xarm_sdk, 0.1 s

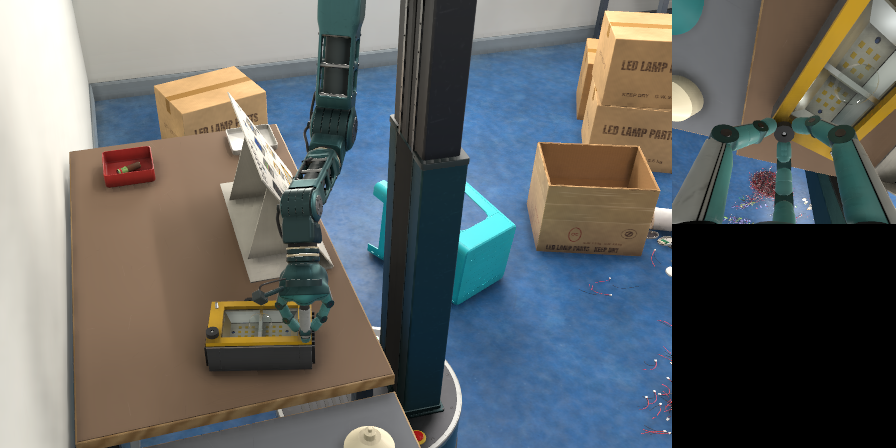R 252 382 95, 0 0 -100, -20 -98 0, 22, tips 0 -19 153, 17 10 152, -17 10 152. Base. Camera 463 1443 1117, -20 -79 -58, -97 25 0
arm.set_servo_cartesian([251.7, 381.8, 95.5, -180.0, 0.2, -11.3])
arm.set_gripper_position(129)
arm.move_thumb(0.0, -19.2, 152.7)
arm.move_index(17.3, 10.0, 152.4)
arm.move_middle(-16.6, 9.6, 151.7)
base.move(0.0, 0.0, 0.0)

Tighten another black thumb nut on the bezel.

arm.set_servo_cartesian([252.2, 380.9, 96.4, -180.4, 0.0, 6.2])
arm.set_gripper_position(143)
arm.move_thumb(0.0, -20.2, 152.7)
arm.move_index(18.3, 11.0, 152.4)
arm.move_middle(-18.7, 10.6, 151.7)
base.move(0.1, 0.0, 0.0)
